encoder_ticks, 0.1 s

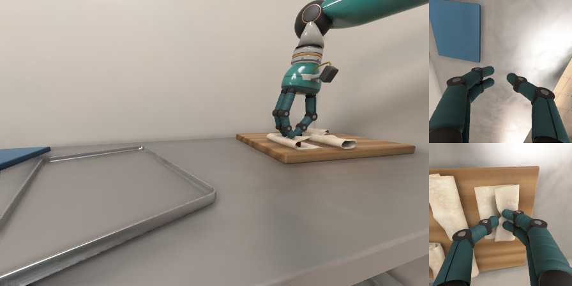R joints 121 91 -93 103 109 -78 -50, 504 -327 900, 1 11 -99, 8 99 11, 5, tips 0 -12 145, 12 11 147, -12 11 147. L joints 121 107 -78 120 104 -88 44, 442 367 982, 17 1 -99, -98 -6 -17, 21, tips 0 20 145, 12 -19 147, -12 -19 146. Torso joints 379. Base. Head -18 12. Camera 183 -29 956, 93 -30 -21, -31 -95 0
3422,3080,990,3217,3288,1158,1475,5,0,-12,145,12,11,147,-12,11,147,3429,3267,1157,3408,3231,1047,2549,21,0,20,145,12,-19,147,-12,-19,146,379,0,0,2048,1844,2184

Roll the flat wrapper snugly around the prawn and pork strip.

3420,3085,991,3217,3288,1157,1471,11,0,-15,145,12,14,147,-12,14,147,3430,3267,1158,3408,3231,1046,2549,21,0,20,145,12,-19,147,-12,-19,146,379,0,0,2048,1844,2184
